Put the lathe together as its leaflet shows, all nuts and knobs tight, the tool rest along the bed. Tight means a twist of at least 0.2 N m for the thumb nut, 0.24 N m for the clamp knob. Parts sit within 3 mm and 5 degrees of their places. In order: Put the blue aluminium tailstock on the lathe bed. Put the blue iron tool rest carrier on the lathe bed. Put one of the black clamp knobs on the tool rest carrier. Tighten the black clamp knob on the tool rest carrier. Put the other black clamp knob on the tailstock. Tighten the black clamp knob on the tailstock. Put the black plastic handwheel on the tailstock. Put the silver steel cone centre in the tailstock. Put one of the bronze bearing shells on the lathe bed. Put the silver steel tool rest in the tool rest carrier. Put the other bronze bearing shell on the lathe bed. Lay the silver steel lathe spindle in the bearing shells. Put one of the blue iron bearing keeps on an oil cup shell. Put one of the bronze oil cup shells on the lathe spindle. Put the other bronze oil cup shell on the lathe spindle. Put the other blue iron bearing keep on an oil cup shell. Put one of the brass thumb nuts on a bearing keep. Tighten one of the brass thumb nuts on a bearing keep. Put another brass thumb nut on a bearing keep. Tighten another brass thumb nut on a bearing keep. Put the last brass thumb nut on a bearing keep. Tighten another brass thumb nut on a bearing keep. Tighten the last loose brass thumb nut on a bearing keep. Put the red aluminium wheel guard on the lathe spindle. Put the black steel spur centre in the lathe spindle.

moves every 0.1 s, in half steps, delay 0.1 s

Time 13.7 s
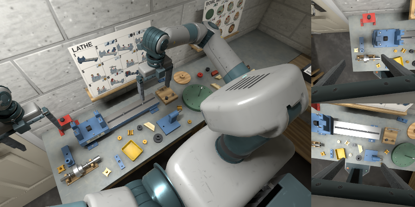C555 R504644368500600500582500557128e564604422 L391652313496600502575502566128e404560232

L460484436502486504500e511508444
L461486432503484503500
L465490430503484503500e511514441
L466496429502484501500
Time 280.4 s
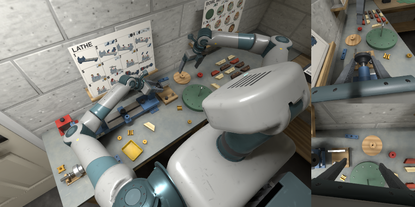C555 R558682449488598517590504543116e647615413 L511694420563564544558500418056e425659317

L492496491
L492496491
L492496491
L492496491
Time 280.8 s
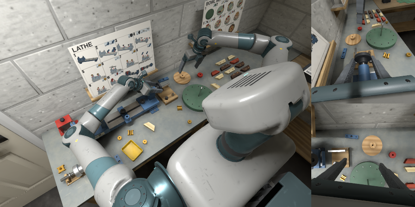C555 R558682449488598517590504543116e647615413 L509694419563564544558500418056e424659316

L492496491
L492496491
L492496491
L492496491
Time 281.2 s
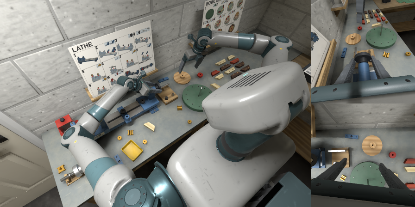C555 R558682449488598517590504543116e647615413 L508694418563564544558500418056e424659315

hold
L497496492
hold
L498498493
R498496496
hold
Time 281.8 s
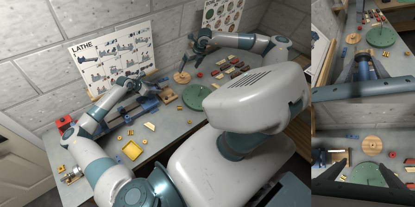C555 R558682449488598517590504543116e647615413 L508694418563564545558500418056e423659314

hold
L497498492
L491498489
L489498488
L488496487
hold
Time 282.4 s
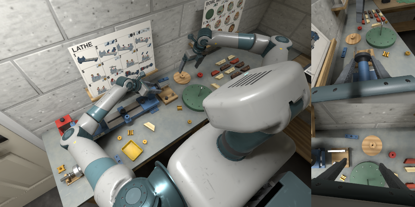C555 R558682449488598517590504543116e647615413 L508694418563564545558500418056e423659313

L488496487
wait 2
L495496493500500500500
hold
L494496492
